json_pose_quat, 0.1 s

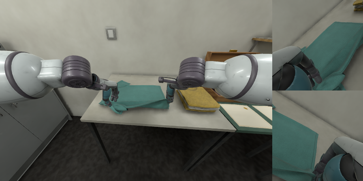R 689 -172 87, -1 -1 -100, 99 -16 -1, 0, tips 20 54 154, 29 69 156, 6 59 154. L 646 161 97, 1 1 -100, -96 30 -1, 24, tips 22 -36 153, 30 -80 154, 6 -81 154. Base. Head 3 35. Camera 267 5 443, 82 4 -57, 5 -100 0
{"right": {"position": [0.689, -0.172, 0.087], "rotation": [0.001, -0.761, -0.649, 0.005], "gripper": 0.000, "thumb": [0.020, 0.054, 0.154], "index": [0.029, 0.069, 0.156], "middle": [0.006, 0.059, 0.154]}, "left": {"position": [0.646, 0.161, 0.097], "rotation": [0.006, -0.593, 0.805, 0.000], "gripper": 0.024, "thumb": [0.022, -0.036, 0.153], "index": [0.030, -0.080, 0.154], "middle": [0.006, -0.081, 0.154]}, "base": [0.000, 0.000, 0.000], "head": [0.052, 0.613]}

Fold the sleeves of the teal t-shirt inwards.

{"right": {"thumb": [0.025, 0.088, 0.139], "index": [0.028, 0.044, 0.145], "middle": [0.007, 0.052, 0.149]}, "left": {"position": [0.638, 0.152, 0.087], "rotation": [0.000, -0.572, 0.820, -0.002], "gripper": 0.023, "thumb": [0.022, -0.038, 0.153], "index": [0.030, -0.078, 0.154]}}
